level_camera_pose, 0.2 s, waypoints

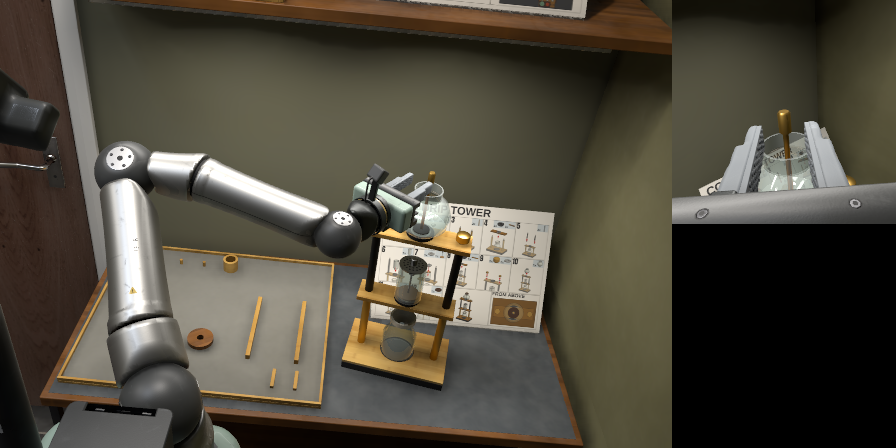R 201 629 1006, 65 0 76, 76 0 -65, 32. Base. Camera 1910, 5 59 81, 100 -8 0
R550657502565500576576500435032 B500500500

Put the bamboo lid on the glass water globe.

R545658501563506577577508436032
